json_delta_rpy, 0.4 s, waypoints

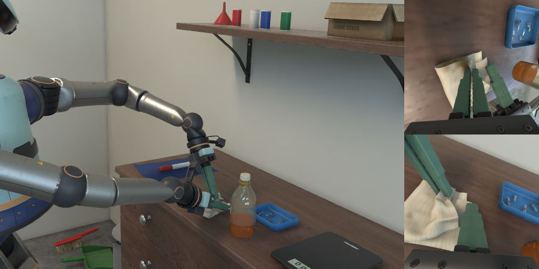R 574 280 16, 51 72 -47, 85 -49 17, 0. L 536 329 29, 39 -36 -85, 64 -56 53, 3. Camera 727 -935 581, -17 95 -28, 98 19 3

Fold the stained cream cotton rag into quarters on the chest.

{"right": {"position": {"x": 0.2, "y": -0.1, "z": -1.1}, "rotation": {"roll": -0.2, "pitch": 0.1, "yaw": 0.4}}, "left": {"position": {"x": 6.5, "y": -6.5, "z": 6.8}, "rotation": {"roll": 0.2, "pitch": -0.1, "yaw": 0.0}, "grip": 0.42}}
